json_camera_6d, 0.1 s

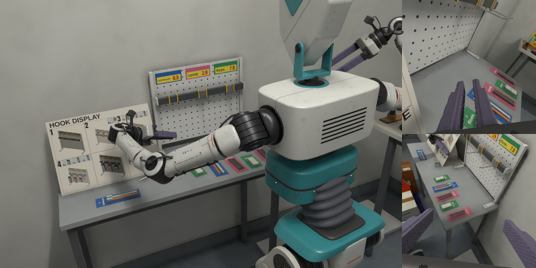R 524 -259 1358, -72 51 47, 22 -48 85, 128. L -123 7 1462, 74 3 67, 65 -27 -71, 16. Base. Camera 804, -6 -89 -45
{"right": {"position": [0.524, -0.259, 1.358], "rotation": [-0.660, -0.714, -0.234, 0.218, -0.480, 0.850], "gripper": 0.128}, "left": {"position": [-0.123, 0.007, 1.462], "rotation": [-0.163, -0.962, 0.219, 0.650, -0.272, -0.710], "gripper": 0.016}, "base": [0.000, 0.000, 0.000]}

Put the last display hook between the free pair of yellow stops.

{"right": {"position": [0.524, -0.259, 1.358], "rotation": [-0.661, -0.713, -0.233, 0.218, -0.480, 0.850], "gripper": 0.128}, "left": {"position": [-0.140, 0.029, 1.455], "rotation": [-0.014, -0.986, 0.166, 0.666, -0.133, -0.734], "gripper": 0.016}, "base": [0.000, 0.000, 0.000]}
